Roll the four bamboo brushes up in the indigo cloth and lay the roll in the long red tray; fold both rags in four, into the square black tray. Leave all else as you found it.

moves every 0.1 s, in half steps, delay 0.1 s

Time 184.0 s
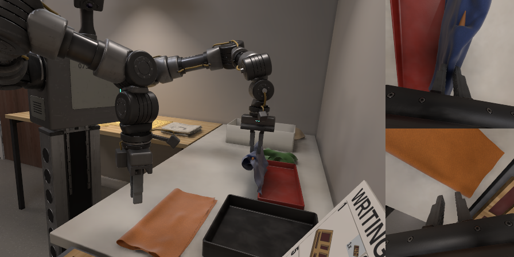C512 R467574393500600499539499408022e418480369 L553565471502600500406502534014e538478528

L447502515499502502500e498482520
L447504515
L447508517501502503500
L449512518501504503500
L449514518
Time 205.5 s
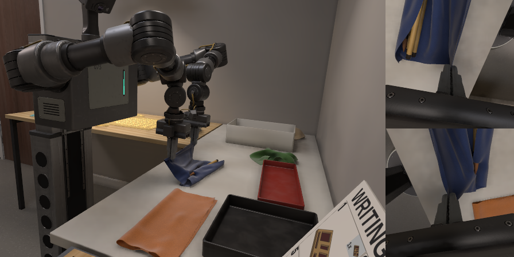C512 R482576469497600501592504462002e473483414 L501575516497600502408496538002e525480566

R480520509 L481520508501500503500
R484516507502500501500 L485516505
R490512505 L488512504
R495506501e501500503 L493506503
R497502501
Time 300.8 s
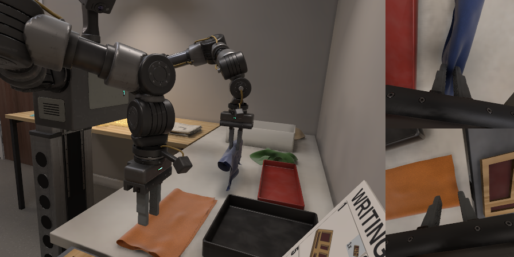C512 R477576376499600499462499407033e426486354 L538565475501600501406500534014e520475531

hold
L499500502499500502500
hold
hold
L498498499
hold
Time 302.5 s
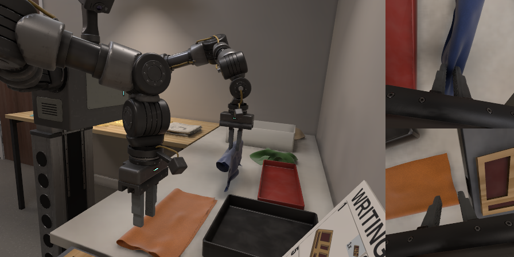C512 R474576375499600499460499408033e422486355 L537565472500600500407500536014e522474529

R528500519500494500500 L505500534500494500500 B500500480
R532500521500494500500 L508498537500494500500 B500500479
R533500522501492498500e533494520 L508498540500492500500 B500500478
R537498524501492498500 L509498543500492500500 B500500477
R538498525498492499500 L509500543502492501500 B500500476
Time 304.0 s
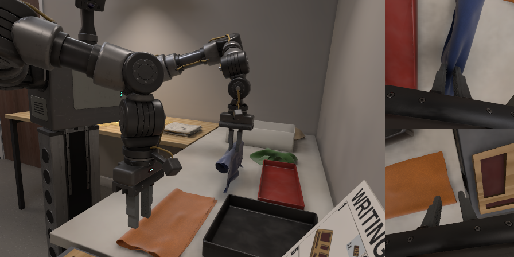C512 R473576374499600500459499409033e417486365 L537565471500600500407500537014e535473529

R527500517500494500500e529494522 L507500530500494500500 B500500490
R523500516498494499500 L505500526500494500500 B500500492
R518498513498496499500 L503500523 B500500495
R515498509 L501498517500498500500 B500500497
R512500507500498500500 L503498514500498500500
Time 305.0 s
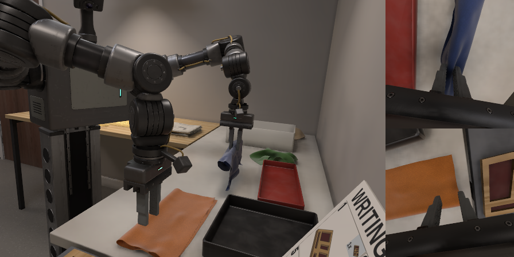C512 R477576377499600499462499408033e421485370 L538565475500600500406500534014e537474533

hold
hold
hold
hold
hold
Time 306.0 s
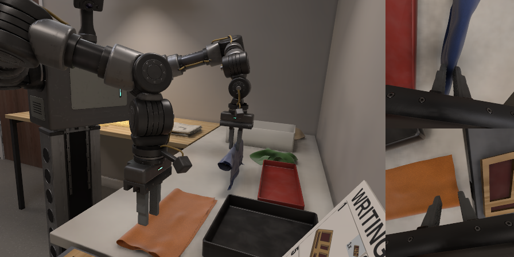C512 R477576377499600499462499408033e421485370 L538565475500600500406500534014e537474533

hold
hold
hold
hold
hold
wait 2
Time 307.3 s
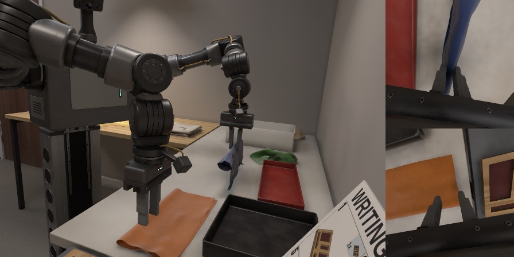C512 R477576377499600499462499408033e421485370 L539565475500600500406500534014e537474533

L535480496
L540478496
L543480498501498498500
L546482497
L545486495498498499500
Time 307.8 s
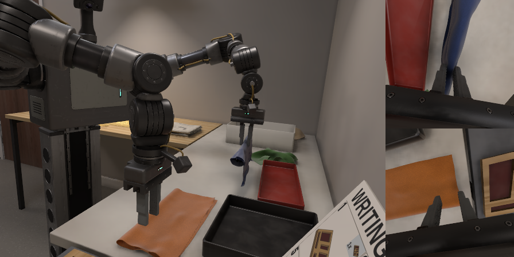C512 R477576377499600499462499408033e421485370 L550560474500600501405500532014e536472531

L543488495
L539496498
L534502497501498498500
L533506496
R500500500 L534506495
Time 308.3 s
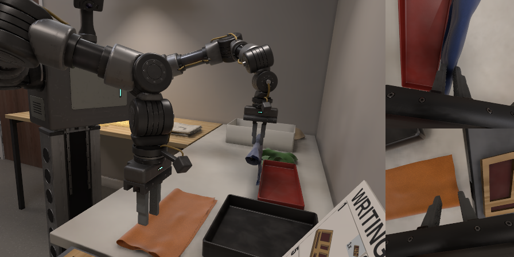C512 R477576377499600499462499408033e421485370 L560559473500600500405500531014e536473528

L534510495
L531512495
L526512495
L525512494
L520514494
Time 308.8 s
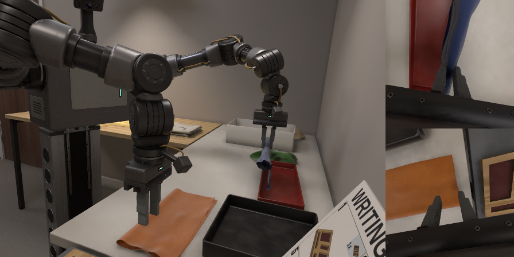C512 R477576377499600499462499408033e421485370 L568562472500600500405500531014e536476523

L518516494498500499500
L516518496
L516520496
L513522494
L513522494499500497500
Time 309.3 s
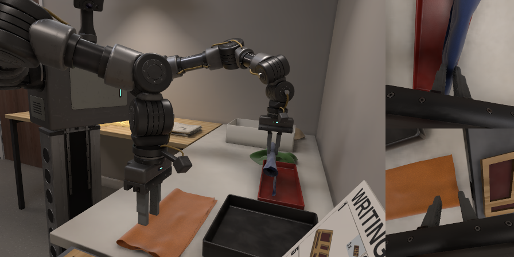C512 R477576377499600499462499408033e421485370 L572567471501600500405501531014e537480519

L515520495
L515518495
L515518495
L518518494499500497500
L516520493
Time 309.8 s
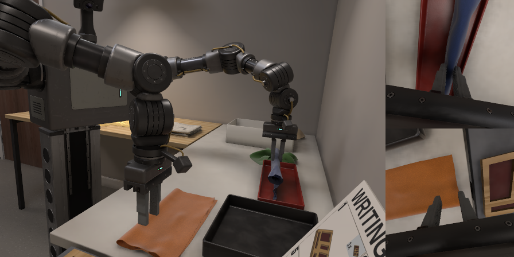C512 R477576377499600499462499408033e421485370 L576573469502600499405502531014e537485516

L517518491499500497500
L517518491
L518518494499500497500
L518516494498500496500
L518516494e500526488
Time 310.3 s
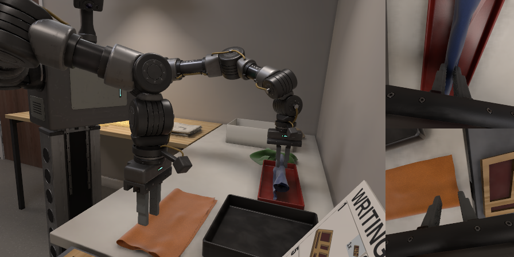C512 R477576377499600499462499408033e421485370 L581578467504600499405505531014e536489512

L519516495498500496500e500530488
L519516495
L519514492499500495500
L517514491
L515512495
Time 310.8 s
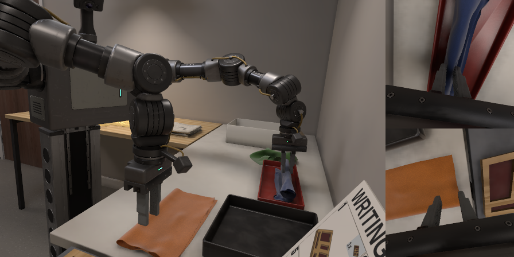C512 R477576377499600499462499408033e421485370 L586582465507600497405508531014e536496508

L511508497499500497500
L507504497
hold
hold
hold
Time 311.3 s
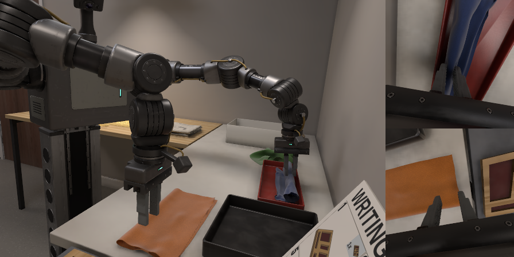C512 R477576377499600499462499408033e421485370 L587583465508600497405509531014e535497506

hold
hold
L499502502498500496500
L497502501496500491500
L498504503494498487500
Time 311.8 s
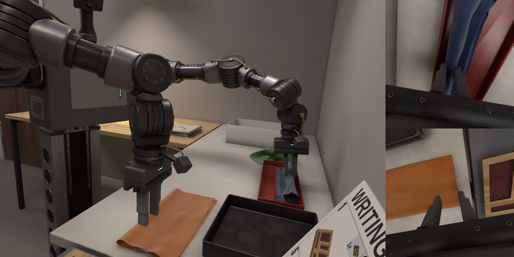C512 R477576377499600499462499408033e421485370 L587584465512599496406512531014e537496510

L496502502492500486500
L495504501493500484500
L495504501493500484500
L493504500491500483500
L493504503491500483500
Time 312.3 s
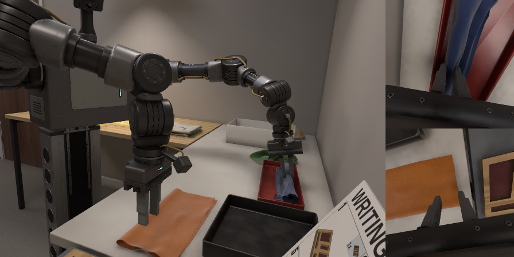C512 R477576377499600499462499408033e421485370 L586585465526596490408528529014e540495522

L492504502492500481500
L491506504492500481500
L491508504493500484500
L491506504493500484500
L488506504492500481500
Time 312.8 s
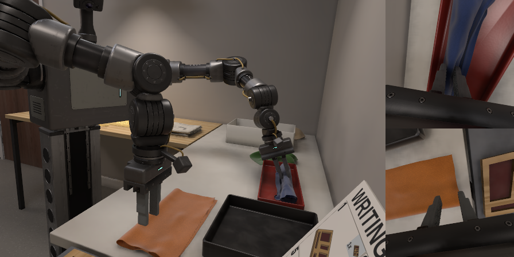C512 R477576377499600499462499408033e421485370 L584586466541590484414544527014e542496531

L487508506492500481500
L487508506491500483500
L489506503491500483500
L489506503493500484500
L491506504496500488500
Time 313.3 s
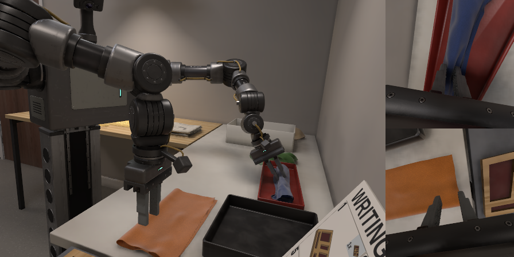C512 R477576377499600499462499408033e421485370 L581587467555581477423559523014e542498537

hold
hold
hold
hold
L500504500502500501514
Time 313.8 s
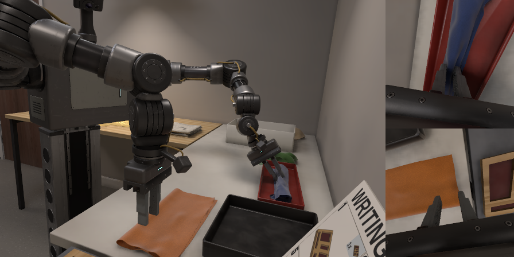C512 R477576377499600499462499408033e421485370 L580587467557579476424562522014e542499537

L503504499502500501508
L503502499
L502500501501500503508
L500496500501500503500
L500494500501500503503
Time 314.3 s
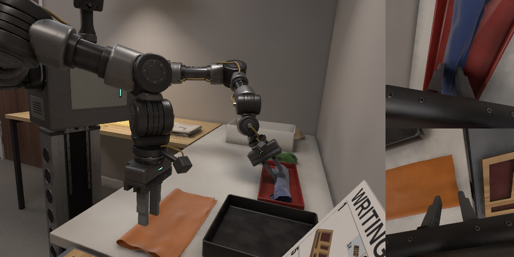C512 R477576377499600499462499408033e421485370 L580587467556579477424561523022e542499537

L498492499
L496492502501500503500
L492490502
L489488503502500504500
L488486504
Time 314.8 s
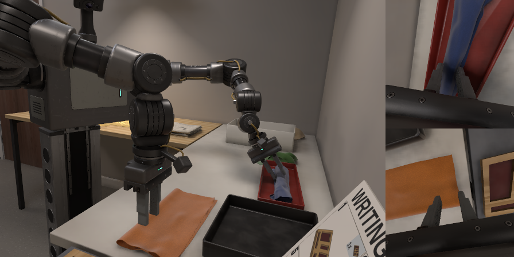C512 R477576377499600499462499408033e421485370 L579585468554581478422559523026e542497537

L490486505502500504497
L492486505502500504500
L495488504501500505500
L499490502503500511500
L505492499507500516500
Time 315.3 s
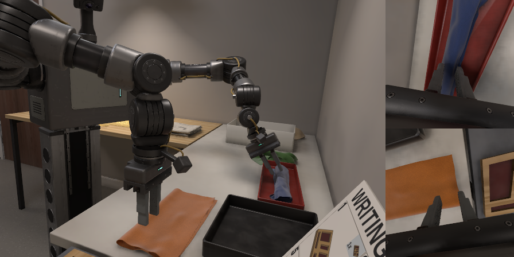C512 R477576377499600499462499408033e421485370 L577582469550584479419554524023e542494538

L510492495512500526500
L514494492515500533503
L514492492516500535500
L513494494515500537497e489492433
L510492495512500531500e487494432
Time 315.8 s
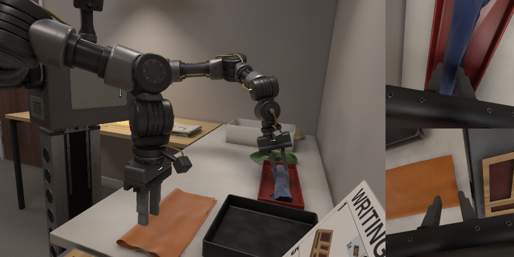C512 R477576377499600499462499408033e421485370 L581580467524597491408525529026e541492526

L507494497510500522500e487498443
L503496499506500513500
hold
hold
L500500500
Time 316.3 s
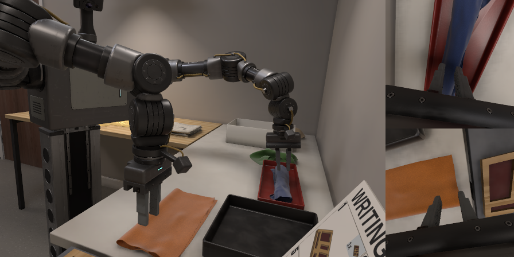C512 R477576377499600499462499408033e421485370 L582579467513599495406514530020e539492518

hold
hold
hold
hold
L504506498501500503500
L509510496501500505500
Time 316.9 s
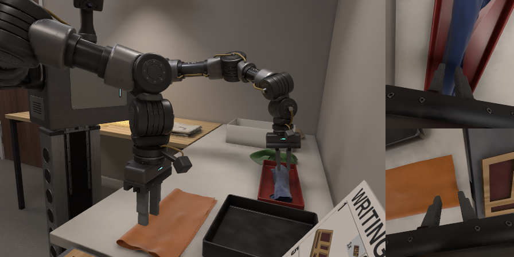C512 R477576377499600499462499408033e421485370 L582579467513599495406514530020e539492517

L513514494504500509500
L515514495504498509500
L513516494503500507500
L509514496502500504500
L503514499501500503500
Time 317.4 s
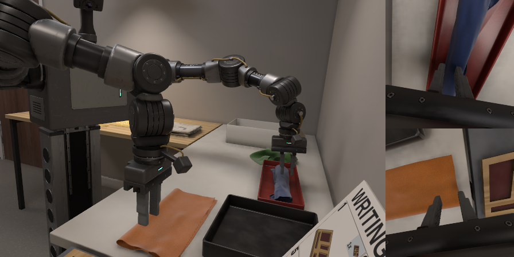C512 R477576377499600499462499408033e421485370 L585583465506600498405506531020e535498506

L500512500
L496510502
L495508501
L492504502
L489500503
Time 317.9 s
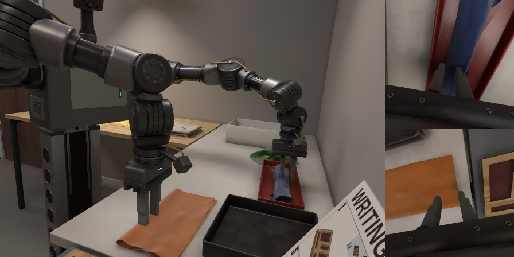C512 R477576377499600499462499408033e421485370 L585586465505600498405505530020e536499507

L488500504
L488500504
L488500504
L486500503
L486500503
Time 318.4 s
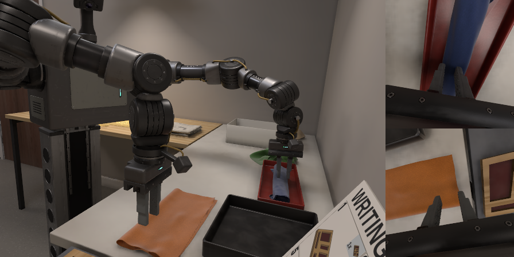C512 R477576377499600499462499408033e421485370 L581586466505600498405506530020e537498511

L485498505
L487498506
L487500506
L488500504
L491500504
